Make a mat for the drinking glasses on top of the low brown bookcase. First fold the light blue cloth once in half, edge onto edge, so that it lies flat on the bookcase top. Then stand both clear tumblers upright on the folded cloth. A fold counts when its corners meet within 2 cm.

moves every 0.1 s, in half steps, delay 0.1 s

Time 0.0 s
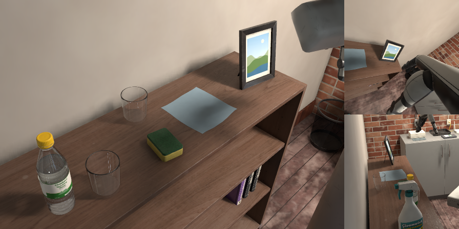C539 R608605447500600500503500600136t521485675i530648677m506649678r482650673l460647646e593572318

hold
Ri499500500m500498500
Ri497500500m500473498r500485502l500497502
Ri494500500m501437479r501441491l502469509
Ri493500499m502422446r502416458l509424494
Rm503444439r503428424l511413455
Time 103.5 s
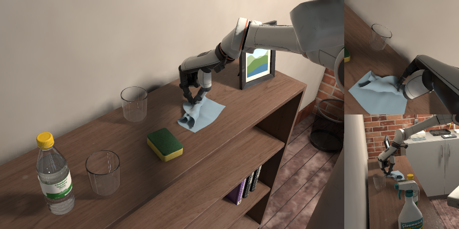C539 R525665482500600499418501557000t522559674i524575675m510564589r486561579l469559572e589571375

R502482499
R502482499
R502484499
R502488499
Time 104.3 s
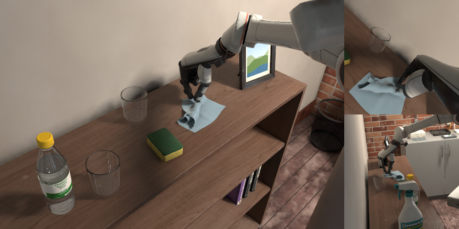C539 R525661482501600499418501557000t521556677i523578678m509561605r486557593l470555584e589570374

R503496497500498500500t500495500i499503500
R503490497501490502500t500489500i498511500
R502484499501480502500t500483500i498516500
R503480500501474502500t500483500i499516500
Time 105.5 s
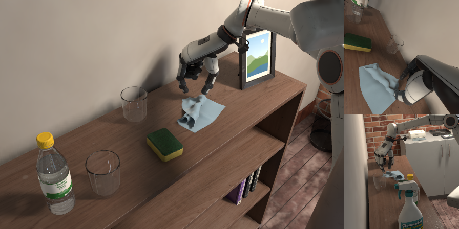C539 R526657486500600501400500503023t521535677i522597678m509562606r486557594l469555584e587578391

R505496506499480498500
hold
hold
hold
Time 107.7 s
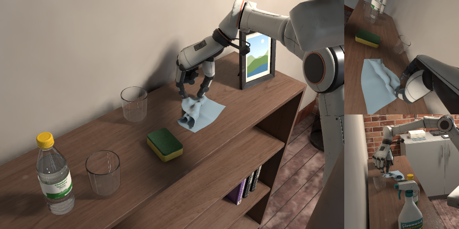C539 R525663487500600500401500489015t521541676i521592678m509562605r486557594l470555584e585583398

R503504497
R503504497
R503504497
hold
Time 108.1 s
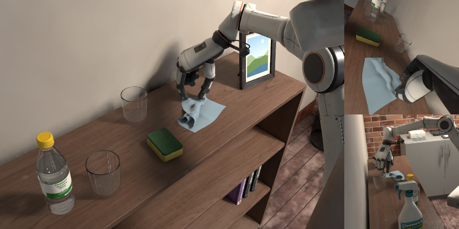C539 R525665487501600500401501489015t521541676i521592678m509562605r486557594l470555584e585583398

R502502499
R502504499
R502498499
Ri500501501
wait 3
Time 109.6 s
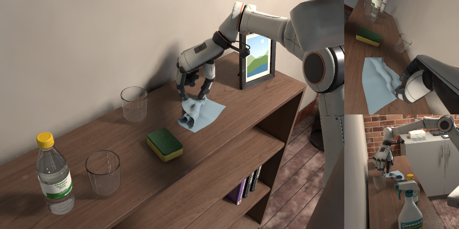C539 R525665487500600500401500489015t521540676i521592678m509562605r486557594l470555584e585583398

R503508497500500500500
hold
Ri499502501
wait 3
R502508499
R500506497500500494500i499503501
R499504498501500489500t500497501i499505501
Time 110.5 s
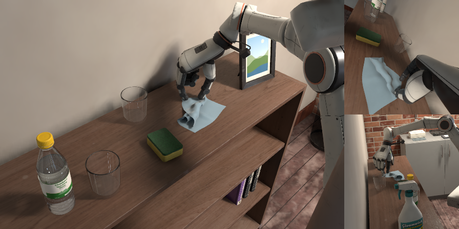C539 R525665487501600500401501489015t521540676i521592678m509562605r486557594l470555584e585583398

R499504498501500489500t500498500i500506500
R502506499501500489500
R504506499t500497500i500509501
R509508498500500497500i499509501
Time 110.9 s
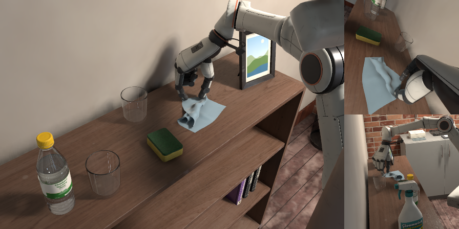C539 R525664487507600500401507489019t521538677i522594677m509562605r486557594l470555584e583583398

R509508498500500503500i499509501
R507508499500500506500i499508501
R506508498499500508500
R506508498499500508500i499507501
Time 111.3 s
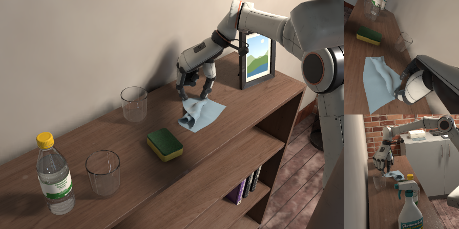C539 R526665487502600500401502489022t521536677i522597678m509562605r486557594l470555584e585583398

R504506499500500506500
hold
Rt500501500
Rt501505499i501494499m500500499r500500499l500500499
Rt501510498i501489498m500500495r500500496l500500497
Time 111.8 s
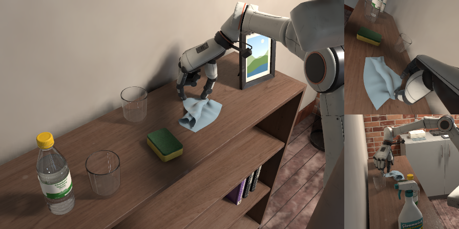C539 R527665487500600500401500489024t521536677i521602678m509562605r486557594l470555584e585582398

Rt501514497i502485497l501500496
Rm500500495r500500496l501501496
R500504497t500506499i500496499m500500495r500500496l501501496
Rt500500501i499501501r500500496
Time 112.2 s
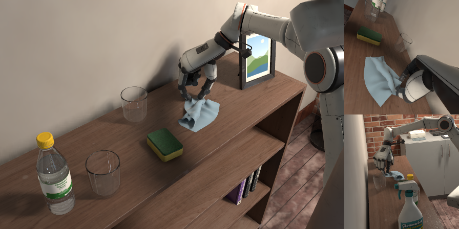C539 R527665487500600500401500489006t522548674i523588675m509562599r486557589l470556579e585583398

Rt500498501i499503501m500500497l500500498
R500504497499500498500t500496501i500504501m499500500r499500500
R502508499500500497500t500496502i499505502m499500509r499500508l500499507
R506508498t500499502i499502502
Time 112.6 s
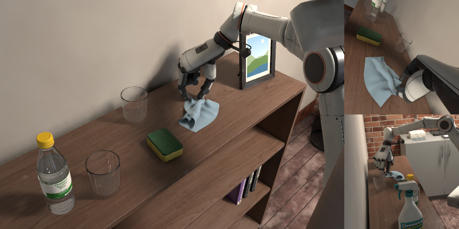C539 R526665487501600500401501489007t522547675i523589676m509561598r486557588l470556579e585583398

R509508498i498503502
R510512499t499502501i499500501
R511512501498500501500t500503500i500498501
R514512501t500504500
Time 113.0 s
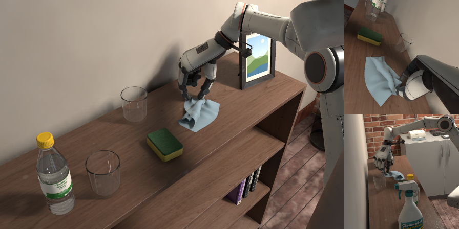C539 R527665487500600500401500489006t521549676i522591678m509562605r486557594l470555585e586583398

R514512501500500503500t500504500i500495500
R513512499i501493499
R511510501t500503500i501491499
R507510499500500500500t500502501i501493500
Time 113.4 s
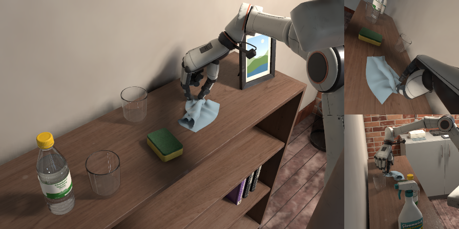C539 R529665487498600499401498489000t522555676i522587678m509562605r486557594l470555585e587582398

Ri500494500
Rt499502501i500493500
R503510500t500503500i501493499
Rt500504500i501493499
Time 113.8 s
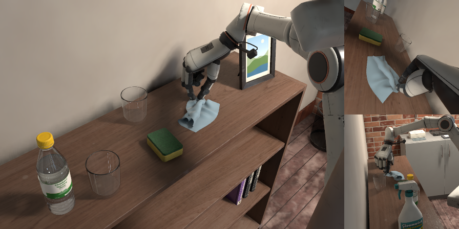C539 R529665487497600499401497489000t522558677i523580679m509562605r486557594l470555585e587582398

Rt499504500i501493500
R502510499t499504500
Rt499505500i501493499
Rt499503499i500495499
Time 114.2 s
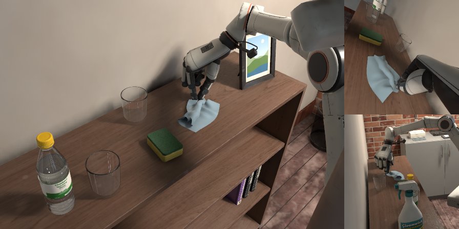C539 R529665487498600499401498489000t522560678i523577679m509562605r486557594l470555585e587582398

Rt500510497i502489497m500500498r500500498l500500498
Rt501517494i503482494m500500495r500500496l501500496
Rt501521493i503480493r500500496
Ri503480493m500500495r500500496l501501496
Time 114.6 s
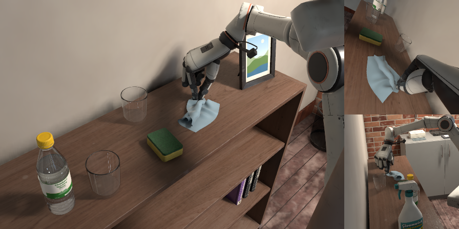C539 R529665487498600499401498489000t522559678i523574679m509562601r486557591l470555581e587582398

Rm501500496r500500496l501501496
Rm501500496r500501496
R502508499m500500496r500501496l501501497
Rm500500496r500501496l500501497
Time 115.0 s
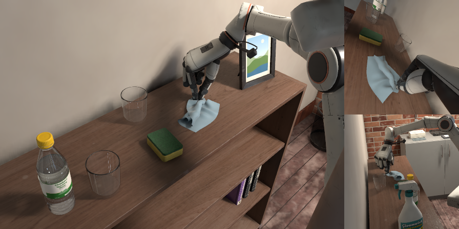C539 R529665487498600499401498489000t522559678i523574679m509562596r486557586l470557577e587582398

R503506500m500500496r500501496l500501497
Rm500500496r500501496l500501497
Rm500501496
Rr500502498l500501498
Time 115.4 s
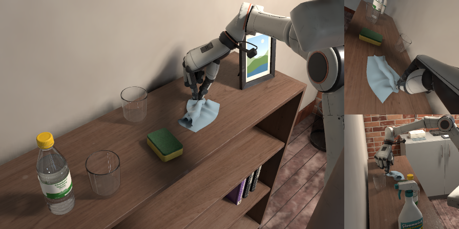C539 R529665487498600499401498489000t522559678i523574679m509562591r486558581l470558574e587582398

Rm500502498r499502498l500501499
hold
R502498499r499502499
hold
Rr500501499
R503494500
R503488500
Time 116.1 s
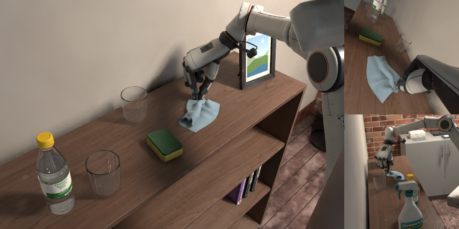C539 R529664487498600499401498489000t521559678i523574679m509564589r486561580l469559572e587582398

R502484499
R502482496
R503484497
R502486499
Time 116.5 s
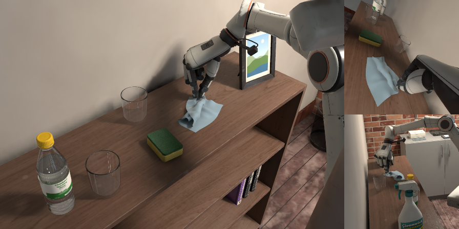C539 R529661487497600499401497489000t521559678i523574679m509564589r486561580l469559572e587582397

hold
hold
hold
hold
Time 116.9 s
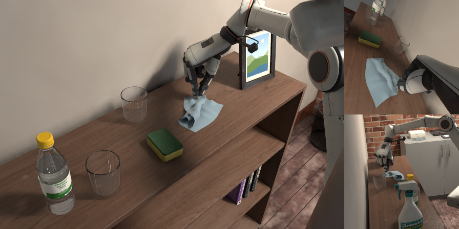C539 R529660487498600499401497489000t521559678i523574679m509564589r486561580l469559572e587582397

Rt500500499i501500500m500499505r500499504l501499504
Rt500499498i500501500m500498510r500497508l501497507
Rm500498512r500497510l501497508
Rm500499509r500498508l501498507
Rt500504499i500501500m500500506r500499505
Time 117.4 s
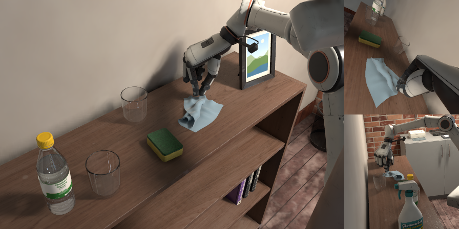C539 R529660487498600499401497489000t521555677i524572678m509562601r486558590l470556581e587582397

hold
Rt500505499
Rt500504499i500503501l500500501
Rr500500501
Ri500502500
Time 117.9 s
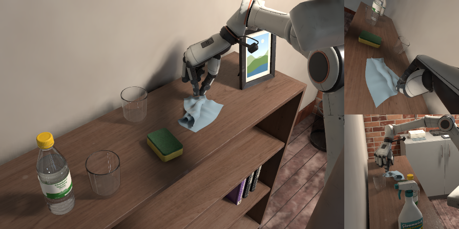C539 R529660487498600499401497489000t521555677i524573679m509562604r486557592l470556583e587582397

Rt500504498i500499499m500500499r500500499l501500499
Ri500498499m500500498
Rt500503499i500502500m500500499
Rt500505499i500502500
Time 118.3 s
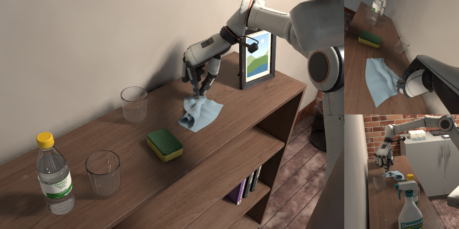C539 R529660487498600499401497489000t521554677i524572678m509562603r486557591l470556583e587582397

hold
Rt500505498i500503500
Rt500504499
hold
Rt500504498
Rt500504498
hold
Rt500505498i500502500m500500499r500501499l500500499
Rt500506498m500500497r500501497l500501498
Ri500502500m500500496r500500497l500500498
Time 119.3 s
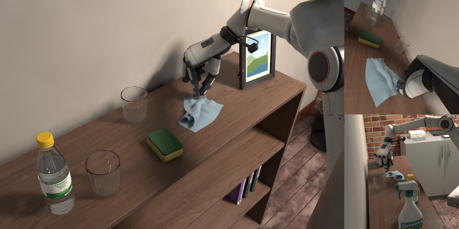C539 R529660487498600499401497489000t521554676i525571678m509562602r486557591l470556582e587582397

R500496497502500499500t500502499i500506501m500500498l500500499
R493492495500502497500t499492500i498515502m500500502r500500502l500500502
R490490495502502496500t499484500i498517501m500500506r500500503
R490490495502502496500t500483500i497522501
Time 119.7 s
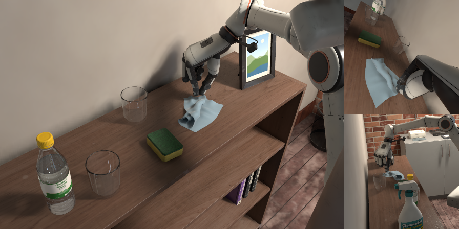C539 R528660487499600499401499490000t521551676i524579680m509562601r486557590l470556582e586581396

R493492495t500490500i498514499r500500503l500500502
Rt501497500i499507499
Ri499502499l501499502
Rt500501500
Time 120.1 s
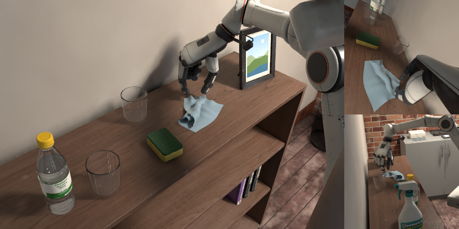C539 R527659487501600500400501491019t521538676i522595678m509562605r486557593l469556584e586581396

hold
Rt500501500
Rt500499500
R500500497t500503500i500498500
R499506498
R499506498500500503500
Rt501500500i500498499
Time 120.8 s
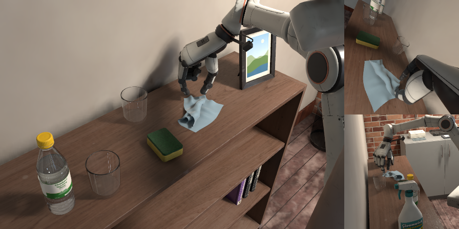C539 R526660487500600500400500491016t521541676i522594679m509562605r486557594l470555585e586582396

Rt500498501i499501500
Rt500499500i500499500
Rt501508498i501493498m500500498r500500498l500501498
Rt501516496i502484496m500499495r500500496l501500496
